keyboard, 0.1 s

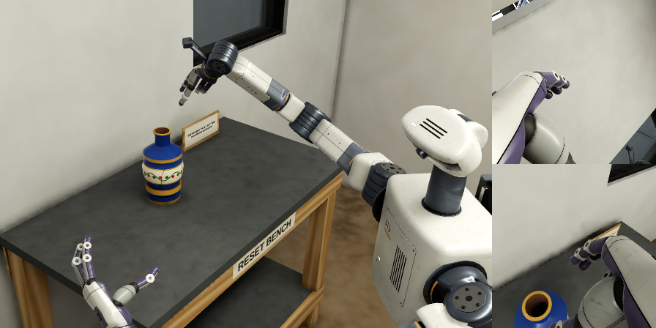R -159 665 1594, -54 84 -2, 0 2 100, 79, tips 15 0 125, 23 93 125, 7 94 125, -10 40 66, -21 39 60. L -206 687 853, 25 -38 89, 91 41 -7, 96, tips 16 22 117, 21 -116 118, 4 -117 119, -13 -117 116, -28 -114 95. Base. Camera 1879, 2 49 87, 100 -4 0

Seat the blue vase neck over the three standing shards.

esc
